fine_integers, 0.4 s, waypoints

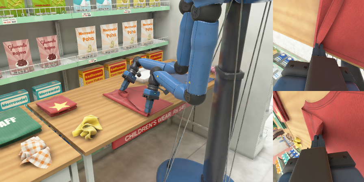R 483 -261 847, 46 49 -74, -50 -55 -67, 4. L 307 8 830, 22 33 -92, -63 -67 -39, 4. Base. Camera 295 1164 1454, 6 -92 -40, -100 -6 -1
48314,-26096,84749,-22717,8888,-3434,404,30722,820,83042,-25576,9834,-1195,375,0,0,0

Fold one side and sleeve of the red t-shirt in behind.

47882,-26685,82578,-22192,8696,-3606,600,30558,670,82570,-25312,9726,-1317,0,10,11,1
